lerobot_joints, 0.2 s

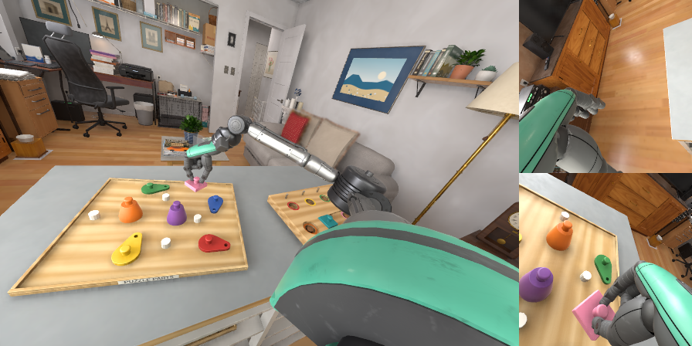R joints 67 81 -42 100 95 -64 -15, 561 -380 100, 2 0 -100, 87 50 1, 6, tips 15 32 124, 16 61 125, 6 45 63, -10 41 56, -22 41 51. L joints 126 55 -53 109 89 -116 51, 447 220 385, 0 0 -100, -100 0 0, 96, tips 15 12 123, 21 -106 124, 4 -106 125, -13 -107 122, -28 -104 102. Torso joints 150. Base. Head -55 20. Camera 179 -77 415, 43 -77 -47, -79 -57 21
{"right_j1.pos": 66.5, "right_j2.pos": 81.0, "right_j3.pos": -41.8, "right_j4.pos": 100.1, "right_j5.pos": 94.8, "right_j6.pos": -64.0, "right_j7.pos": -14.9, "right_grip.pos": 6, "right_thumb_x.pos": 15.3, "right_thumb_y.pos": 32.0, "right_thumb_z.pos": 124.1, "right_index_x.pos": 15.7, "right_index_y.pos": 60.8, "right_index_z.pos": 124.9, "right_middle_x.pos": 6.1, "right_middle_y.pos": 45.3, "right_middle_z.pos": 62.9, "right_ring_x.pos": -9.6, "right_ring_y.pos": 41.4, "right_ring_z.pos": 56.3, "right_little_x.pos": -21.7, "right_little_y.pos": 41.5, "right_little_z.pos": 51.0, "left_j1.pos": 126.4, "left_j2.pos": 54.8, "left_j3.pos": -53.1, "left_j4.pos": 108.7, "left_j5.pos": 89.0, "left_j6.pos": -115.5, "left_j7.pos": 50.9, "left_grip.pos": 100, "left_thumb_x.pos": 15.1, "left_thumb_y.pos": 12.0, "left_thumb_z.pos": 123.1, "left_index_x.pos": 21.1, "left_index_y.pos": -105.7, "left_index_z.pos": 124.2, "left_middle_x.pos": 4.0, "left_middle_y.pos": -106.2, "left_middle_z.pos": 125.3, "left_ring_x.pos": -12.5, "left_ring_y.pos": -106.9, "left_ring_z.pos": 121.5, "left_little_x.pos": -28.1, "left_little_y.pos": -104.4, "left_little_z.pos": 102.2, "t1.pos": 150.3, "forward.pos": 0.0, "left.pos": 0.0, "turn_left.pos": 0.0, "pan.pos": -55.2, "tilt.pos": 20.3}

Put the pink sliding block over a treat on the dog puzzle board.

{"right_j1.pos": 61.8, "right_j2.pos": 95.0, "right_j3.pos": -42.6, "right_j4.pos": 104.4, "right_j5.pos": 105.0, "right_j6.pos": -57.2, "right_j7.pos": -18.2, "right_grip.pos": 0, "right_thumb_x.pos": 15.8, "right_thumb_y.pos": 40.0, "right_thumb_z.pos": 121.6, "right_index_x.pos": 16.7, "right_index_y.pos": 53.0, "right_index_z.pos": 122.3, "right_middle_x.pos": 6.0, "right_middle_y.pos": 44.8, "right_middle_z.pos": 63.1, "right_ring_x.pos": -10.2, "right_ring_y.pos": 42.3, "right_ring_z.pos": 55.8, "right_little_x.pos": -21.4, "right_little_y.pos": 41.5, "right_little_z.pos": 50.9, "left_j1.pos": 126.4, "left_j2.pos": 54.8, "left_j3.pos": -53.1, "left_j4.pos": 108.8, "left_j5.pos": 89.0, "left_j6.pos": -115.6, "left_j7.pos": 50.9, "left_grip.pos": 100, "left_thumb_x.pos": 15.1, "left_thumb_y.pos": 12.0, "left_thumb_z.pos": 123.1, "left_index_x.pos": 21.1, "left_index_y.pos": -105.7, "left_index_z.pos": 124.2, "left_middle_x.pos": 4.0, "left_middle_y.pos": -106.2, "left_middle_z.pos": 125.3, "left_ring_x.pos": -12.5, "left_ring_y.pos": -106.9, "left_ring_z.pos": 121.5, "left_little_x.pos": -28.1, "left_little_y.pos": -104.4, "left_little_z.pos": 102.2, "t1.pos": 150.3, "forward.pos": -0.1, "left.pos": 0.0, "turn_left.pos": 0.0, "pan.pos": -55.2, "tilt.pos": 20.3}
